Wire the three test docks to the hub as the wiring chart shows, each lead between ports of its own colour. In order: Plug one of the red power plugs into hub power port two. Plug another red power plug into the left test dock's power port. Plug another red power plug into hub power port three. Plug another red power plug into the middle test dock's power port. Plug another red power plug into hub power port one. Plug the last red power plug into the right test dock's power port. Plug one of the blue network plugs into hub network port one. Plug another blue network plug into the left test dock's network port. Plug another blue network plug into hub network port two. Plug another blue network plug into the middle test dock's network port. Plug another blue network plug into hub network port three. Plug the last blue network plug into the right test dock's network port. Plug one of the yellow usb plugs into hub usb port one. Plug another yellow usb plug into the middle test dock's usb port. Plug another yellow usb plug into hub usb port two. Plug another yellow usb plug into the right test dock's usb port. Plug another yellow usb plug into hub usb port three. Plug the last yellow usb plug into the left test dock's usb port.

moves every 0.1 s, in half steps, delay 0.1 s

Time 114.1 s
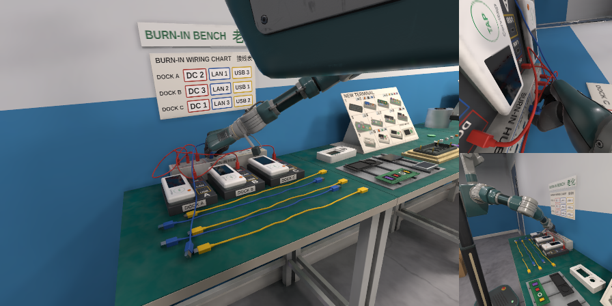C518 R479563447465568564410494457009t515531624i515566626m507543570r490541564l478540558e583486404

R512416442511514506500m500500502
R498424422506524504500t500501500m500500502
R485442405496532500500i500499500m500500502
R476464393486534492500m500500502
R476476392480534488500
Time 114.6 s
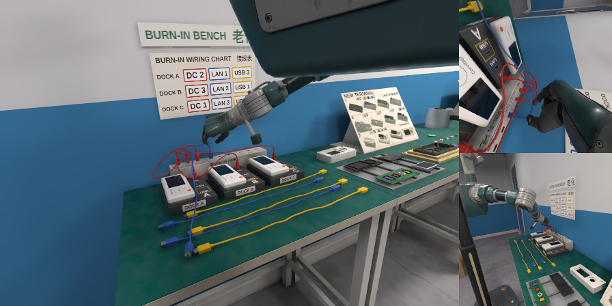C518 R481545431473565572404492472012t515528625i515566626m506543573r490540566l479539560e589476405

R476486392473530485500
R476490393463528482500e424500520
R475494396452524480500e422490519
R473498397440522478500
R473502401430518480500
